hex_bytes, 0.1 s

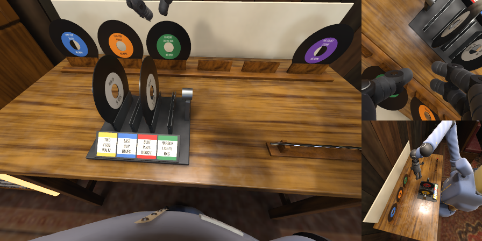R -64 76 414, 0 100 0, -79 0 -61, 27, tips 0 -26 176, 15 24 178, -15 24 178. Base. Head 8 50. Camera 1116, 0 77 64, 100 0 0

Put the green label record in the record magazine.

7AC7A47FE7FC7FB728CEB80080080080080E801800800800800800800800800
